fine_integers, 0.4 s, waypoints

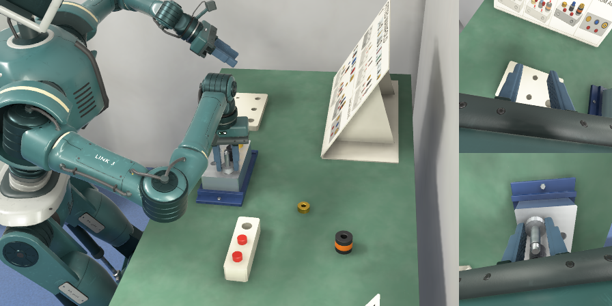R 433 -95 940, 1 0 -100, -100 10 -1, 29. L 468 274 1031, 76 -8 -65, -11 -99 0, 38. Base. Camera 460 -1263 1799, -1 82 -58, 100 -4 -8
43300,-9457,93968,-21049,23254,-49,2905,46753,27403,103079,28069,-1526,13017,3825,0,0,0

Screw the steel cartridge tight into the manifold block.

43284,-9421,93969,-27051,15887,-28,4405,46739,27354,103045,28069,-1524,13012,3825,-24,27,-1
